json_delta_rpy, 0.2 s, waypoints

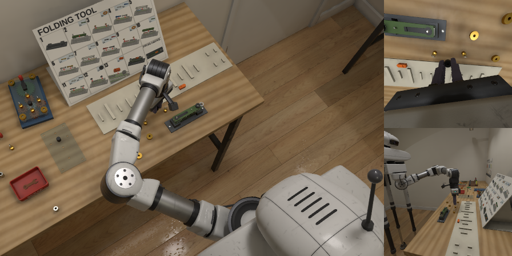R 753 -18 919, 0 0 -100, -35 94 0, 15. Base. Camera 193 325 2143, 32 -30 -90, -52 -85 10

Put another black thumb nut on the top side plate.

{"arm": {"position": {"x": -18.3, "y": -14.4, "z": 3.2}, "rotation": {"roll": -0.2, "pitch": 0.3, "yaw": 24.0}, "grip": 0.00}, "base": {"forward": 0.0, "left": 0.1, "turn_left": 0.0}}
